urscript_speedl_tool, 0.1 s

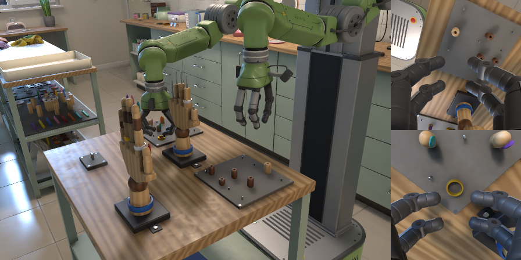R -136 455 1006, 0 100 0, 98 0 -20, 33, tips 18 -24 131, 18 24 130, -18 24 130, -18 -24 130. L 134 335 808, 0 100 1, -59 1 -81, 28, tips 19 22 146, 18 -22 147, -18 -22 146, -18 22 146. Base. Camera 1269, -2 40 91, 100 5 0

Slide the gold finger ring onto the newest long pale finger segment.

speedl(in_tool([0.000, 0.000, 0.000, -0.02, 0.03, 0.00]), a=5) # right
rq_move(189) # right
set_thumb([0.000, 0.000, 0.000]) # right
set_index([0.000, 0.000, 0.000]) # right
set_middle([0.000, 0.000, 0.000]) # right
set_ring([0.000, 0.000, 0.000]) # right
speedl(in_tool([0.066, 0.001, 0.231, -0.02, -0.01, -0.05]), a=5) # left
rq_move(199) # left
set_thumb([0.000, 0.000, 0.000]) # left
set_index([0.000, 0.000, 0.000]) # left
set_middle([0.000, 0.000, 0.000]) # left
set_ring([0.000, 0.000, 0.000]) # left
set_base([0.000, 0.000, 0.00])
